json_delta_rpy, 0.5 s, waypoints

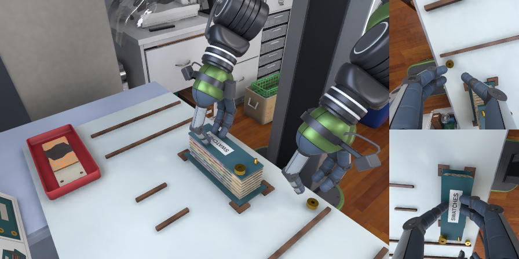R 462 117 98, 0 0 -100, -98 -18 0, 20, tips 0 -19 146, 12 18 147, -12 17 146. L 399 315 76, -2 1 -100, 95 -32 -2, 26, tips 0 22 146, 12 -21 147, -12 -21 147. Base. Camera 749 465 446, -46 -66 -60, -81 59 -3

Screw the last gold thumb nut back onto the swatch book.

{"right": {"position": {"x": -0.1, "y": -0.1, "z": 0.0}, "thumb": {"thumb_x": 0.0, "thumb_y": 0.6, "thumb_z": 0.3}, "index": {"index_x": 0.0, "index_y": 0.3, "index_z": -0.7}, "middle": {"middle_x": 0.0, "middle_y": 0.0, "middle_z": 0.3}}, "left": {"position": {"x": 17.8, "y": -24.5, "z": 32.5}, "rotation": {"roll": 0.3, "pitch": 0.1, "yaw": -35.9}, "grip": 0.20, "thumb": {"thumb_x": 0.0, "thumb_y": -0.3, "thumb_z": -0.1}, "index": {"index_x": 0.0, "index_y": -0.5, "index_z": 0.0}, "middle": {"middle_x": 0.0, "middle_y": -0.1, "middle_z": 0.0}}, "base": {"forward": -0.1, "left": 0.0, "turn_left": 0.0}}
